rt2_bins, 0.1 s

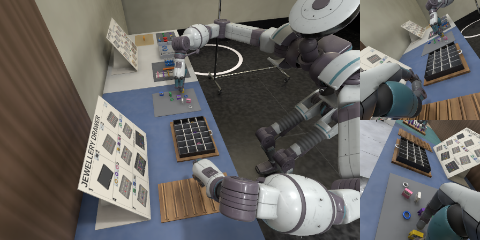R 694 -299 33, 0 0 -100, 52 85 0, 7, tips 21 38 153, 24 78 154, 8 54 93. L 815 373 92, 5 -20 -98, -25 95 -20, 0, tips 45 -96 117, 40 -136 150, 7 -50 80. Base. Camera 966 719 742, -17 -71 -68, -96 28 -5

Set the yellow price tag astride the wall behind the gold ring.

0 128 128 128 128 128 128 239 128 128 128 128 128 128 128 128 128 128 128 128 128 128 128 255 128 128 128 128 128 128 128 128 128 128 128 128
